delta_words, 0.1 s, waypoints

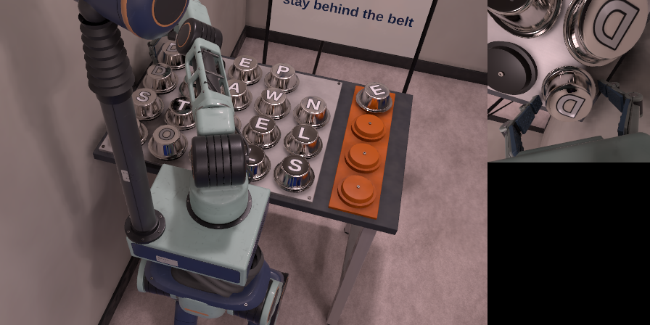R -207 1107 1380, -2 99 10, -93 2 -37, 126. Base. Camera 1127, 2 77 64, 100 -3 0

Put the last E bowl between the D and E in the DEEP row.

R up 30 tipaway 0 B501500500
